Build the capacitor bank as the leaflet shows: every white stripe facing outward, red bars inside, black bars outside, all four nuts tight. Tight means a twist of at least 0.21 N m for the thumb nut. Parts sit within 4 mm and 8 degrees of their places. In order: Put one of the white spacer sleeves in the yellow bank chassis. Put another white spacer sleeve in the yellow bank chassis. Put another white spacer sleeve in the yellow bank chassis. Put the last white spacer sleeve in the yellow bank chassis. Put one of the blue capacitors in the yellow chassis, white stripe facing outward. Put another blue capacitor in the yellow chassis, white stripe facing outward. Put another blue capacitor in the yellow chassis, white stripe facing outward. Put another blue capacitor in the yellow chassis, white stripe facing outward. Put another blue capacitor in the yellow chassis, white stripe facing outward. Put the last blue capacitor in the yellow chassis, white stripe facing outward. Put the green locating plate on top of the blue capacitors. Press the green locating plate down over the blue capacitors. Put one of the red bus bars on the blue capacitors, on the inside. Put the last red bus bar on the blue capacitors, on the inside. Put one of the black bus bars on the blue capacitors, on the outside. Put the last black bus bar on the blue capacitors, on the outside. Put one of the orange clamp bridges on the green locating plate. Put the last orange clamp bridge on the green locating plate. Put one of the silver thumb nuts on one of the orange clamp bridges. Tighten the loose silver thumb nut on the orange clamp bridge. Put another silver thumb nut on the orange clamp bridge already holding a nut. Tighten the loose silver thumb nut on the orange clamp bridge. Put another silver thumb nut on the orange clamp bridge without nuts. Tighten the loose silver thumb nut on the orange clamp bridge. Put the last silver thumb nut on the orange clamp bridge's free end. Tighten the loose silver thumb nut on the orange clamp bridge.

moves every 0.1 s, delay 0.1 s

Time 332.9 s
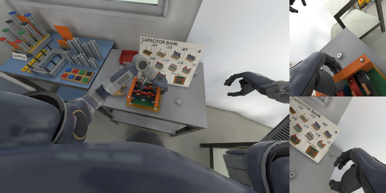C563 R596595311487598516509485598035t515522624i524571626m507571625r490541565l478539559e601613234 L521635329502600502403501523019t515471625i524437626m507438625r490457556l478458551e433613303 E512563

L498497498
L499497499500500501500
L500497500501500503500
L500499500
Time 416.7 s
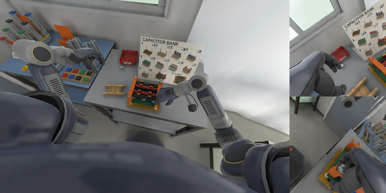C563 R524632306500600499400500502026t515520624i515579626m506544574r490540566l479539559e594616258 L439595343519598510471515405040t515481624i524426626m506426626r490460566l478461559e410616277 E512563

R508500497
R504496497501500500500i500488497
R496490499500495500500i499507502
R491489504500490500500i499513503
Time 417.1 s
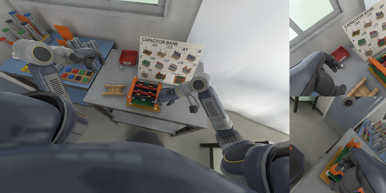C563 R525630305501600500400501501016t515520624i516559622m507544574r490540566l479539559e593616258 L439595342519598510471515405040t515481624i524426626m506426626r490460566l478461559e409616277 E512563

R487493508500486500500i499513503
R486497510500484500500i500508501
R487499510500485500500
R490499507500490501500
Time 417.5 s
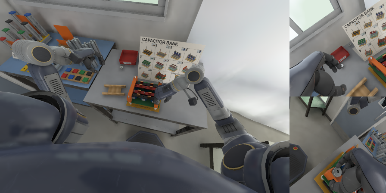C563 R520628309501600500402501480023t515520624i515573625m507544574r490540566l479539559e593610272 L439595342519598510471515405040t515481624i524426626m506426626r490460566l478461559e410616277 E512563

R496499503500495501500
hold
hold
hold
